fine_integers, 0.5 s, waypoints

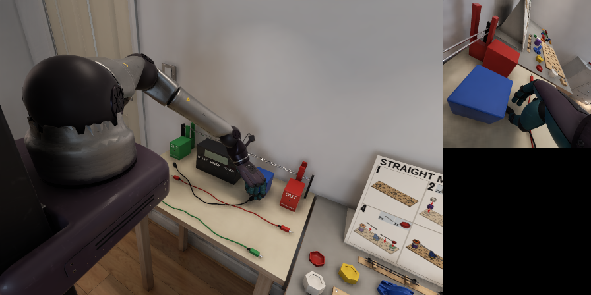R 522 -188 37, 8 -3 -100, -27 -96 0, 23, tips 15 28 125, 24 66 126, 6 67 125, -10 40 66, -21 39 60. Base. Camera -133 -303 582, 81 32 -49, 42 -90 10
52159,-18802,3692,30950,-4259,1315,2329,1526,2807,12472,2393,6598,12560,641,6674,12537,-952,4037,6581,-2146,3921,5967,0,0,0

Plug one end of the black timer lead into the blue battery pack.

51993,-18848,1284,30565,-6166,1310,1420,1529,3373,12468,2373,6241,12547,615,6288,12542,-951,4038,6592,-2132,3923,5980,3,3,0
